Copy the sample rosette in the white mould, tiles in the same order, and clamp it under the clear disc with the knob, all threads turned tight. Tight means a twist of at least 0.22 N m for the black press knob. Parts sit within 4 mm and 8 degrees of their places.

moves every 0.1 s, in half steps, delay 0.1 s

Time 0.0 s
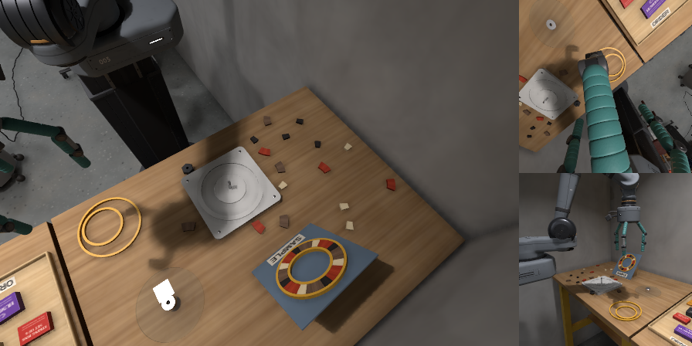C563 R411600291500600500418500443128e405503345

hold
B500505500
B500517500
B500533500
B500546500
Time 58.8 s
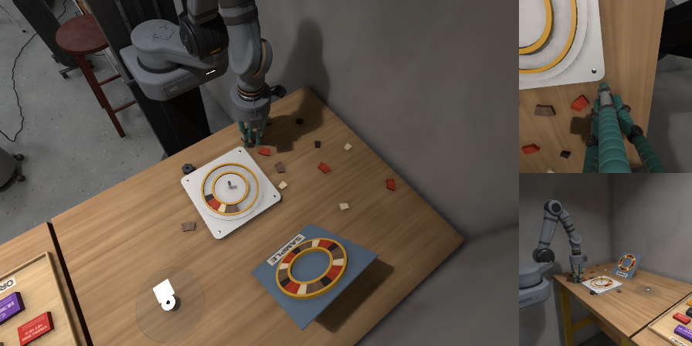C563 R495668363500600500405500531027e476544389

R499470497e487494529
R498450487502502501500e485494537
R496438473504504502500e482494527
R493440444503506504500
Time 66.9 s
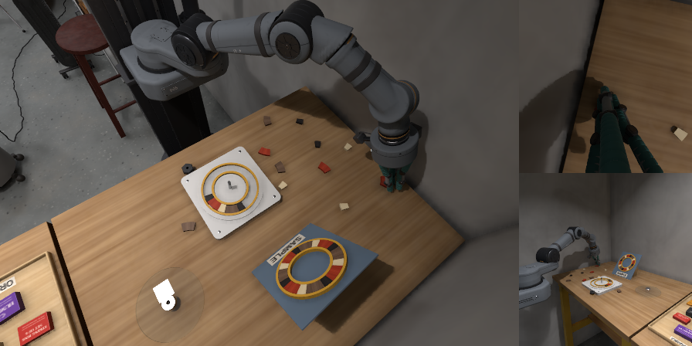C563 R594667326537591480499479402012e517582368

R462502521507500513500
R459502522508500515500
R458504525508500515500
R458502524508500515500
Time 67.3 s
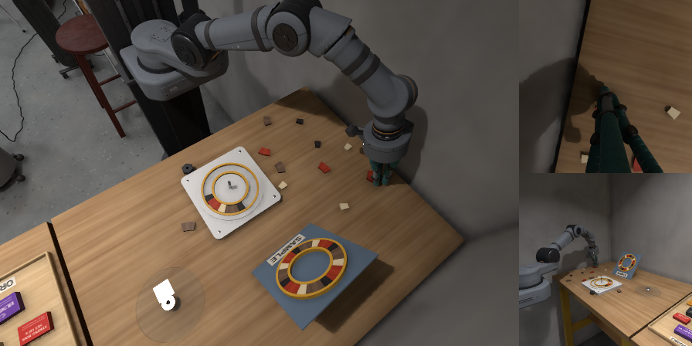C563 R585668331527595485501485401012e516579369

R458502524508500515500
R459502522509500514500
R462502521509500514500
R466502518507500513500
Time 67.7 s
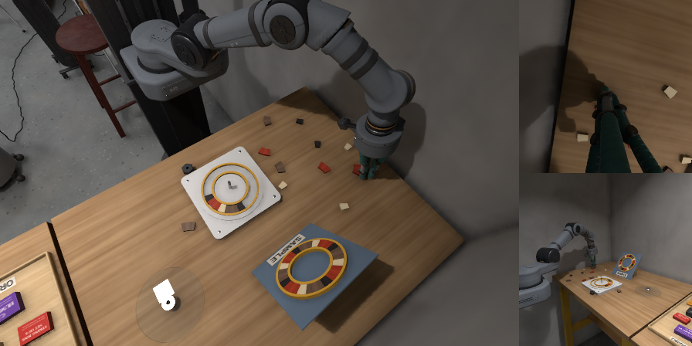C563 R576668335518598491502491400012e514576369

R468504517505500512500
R472502515505500512500
R478500511504500509500
R487500507
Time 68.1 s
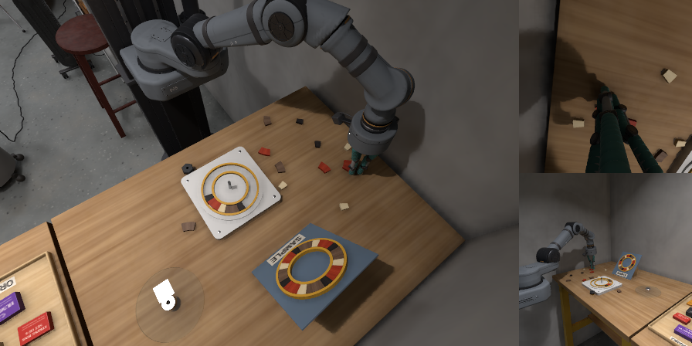C563 R570668339510599494503494400012e514575369

R496498503
R503496499502500501500
hold
hold
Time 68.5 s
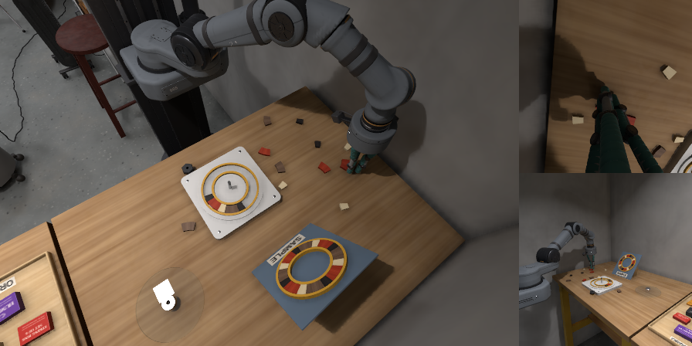C563 R570668339509599495503495400012e514576369

hold
hold
R500488500
R500478500500504500525
R497476501502522501500
